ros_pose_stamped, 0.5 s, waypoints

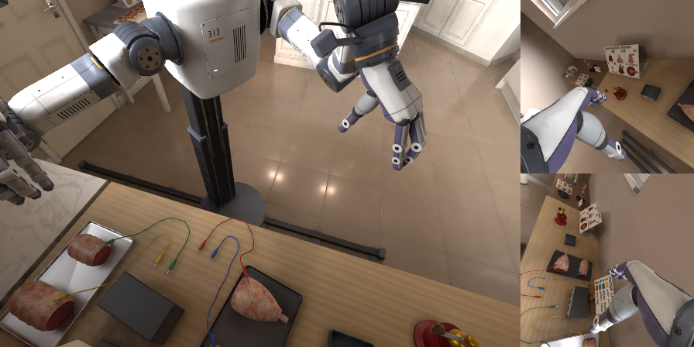R 328 -504 580, 0 0 -100, 100 0 0, 96, tips 15 -12 123, 21 106 124, 4 106 125, -13 107 122, -28 104 102. L 622 -52 541, 0 0 -100, -100 0 0, 96, tips 15 12 123, 21 -106 124, 4 -106 125, -13 -107 122, -28 -104 102. Base. Camera 716 -406 848, -45 41 -79, 66 75 1
right_pose: {position: {x: 0.3283, y: -0.5037, z: 0.5795}, orientation: {x: 0.707, y: 0.707, z: 0.002, w: 0.000}}
right_gripper: {position: 0.0960}
right_thumb: {thumb_x: 0.0149, thumb_y: -0.0119, thumb_z: 0.1231}
right_index: {index_x: 0.0211, index_y: 0.1056, index_z: 0.1242}
right_middle: {middle_x: 0.0039, middle_y: 0.1062, middle_z: 0.1253}
right_ring: {ring_x: -0.0126, ring_y: 0.1067, ring_z: 0.1216}
right_little: {little_x: -0.0281, little_y: 0.1044, little_z: 0.1022}
left_pose: {position: {x: 0.6215, y: -0.0518, z: 0.5409}, orientation: {x: -0.707, y: 0.707, z: 0.001, w: 0.001}}
left_gripper: {position: 0.0960}
left_thumb: {thumb_x: 0.0150, thumb_y: 0.0120, thumb_z: 0.1231}
left_index: {index_x: 0.0211, index_y: -0.1056, index_z: 0.1242}
left_middle: {middle_x: 0.0040, middle_y: -0.1062, middle_z: 0.1253}
left_ring: {ring_x: -0.0126, ring_y: -0.1069, ring_z: 0.1215}
left_little: {little_x: -0.0282, little_y: -0.1044, little_z: 0.1022}
base: {forward: 0.0000, left: 0.0000, turn_left: 0.000}

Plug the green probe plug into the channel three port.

right_pose: {position: {x: 0.3298, y: -0.5025, z: 0.5795}, orientation: {x: 0.707, y: 0.707, z: 0.000, w: 0.000}}
left_pose: {position: {x: 0.6229, y: -0.0506, z: 0.5403}, orientation: {x: -0.707, y: 0.707, z: 0.000, w: 0.000}}
base: {forward: 0.1358, left: 0.0803, turn_left: -0.252}
